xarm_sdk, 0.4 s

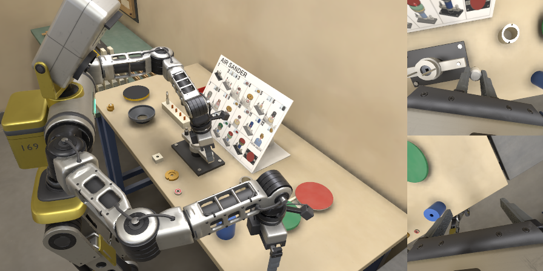R 487 -452 162, 0 0 -100, 0 -100 0, 110. L 456 -18 99, 21 -1 -98, -5 -100 0, 23. Base. Camera 220 -947 934, 18 77 -62, 97 -22 0
right.set_servo_cartesian([487.0, -451.7, 161.5, -180.0, 0.1, -0.1])
right.set_gripper_position(850)
left.set_servo_cartesian([456.4, -17.8, 98.8, 179.8, -11.9, -2.8])
left.set_gripper_position(182)
base.move(0.0, 0.0, 0.0)

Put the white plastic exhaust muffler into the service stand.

right.set_servo_cartesian([487.1, -451.4, 161.4, -180.0, 0.1, -0.1])
left.set_servo_cartesian([463.4, 24.7, 99.4, 180.2, -11.8, 5.1])
left.set_gripper_position(0)
base.move(-0.2, 0.0, 0.0)
